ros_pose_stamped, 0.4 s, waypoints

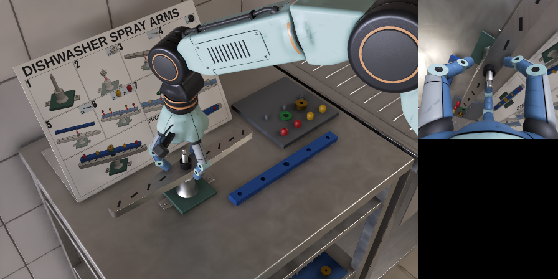R 485 322 95, 0 0 -100, 98 22 0, 60, tips 0 -38 146, 33 19 146, -33 19 146. Camera -117 537 775, 66 -29 -70, -42 -91 -2
pose: {position: {x: 0.4853, y: 0.3216, z: 0.0947}, orientation: {x: -0.626, y: -0.780, z: 0.001, w: 0.001}}
gripper: {position: 0.0602}
thumb: {thumb_x: 0.0000, thumb_y: -0.0380, thumb_z: 0.1464}
index: {index_x: 0.0330, index_y: 0.0191, index_z: 0.1463}
middle: {middle_x: -0.0329, middle_y: 0.0193, middle_z: 0.1463}

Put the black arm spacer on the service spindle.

pose: {position: {x: 0.4855, y: 0.3223, z: 0.0933}, orientation: {x: -0.627, y: -0.779, z: 0.002, w: -0.001}}
gripper: {position: 0.0797}
thumb: {thumb_x: 0.0000, thumb_y: -0.0452, thumb_z: 0.1469}
index: {index_x: 0.0403, index_y: 0.0237, index_z: 0.1462}
middle: {middle_x: -0.0450, middle_y: 0.0262, middle_z: 0.1464}
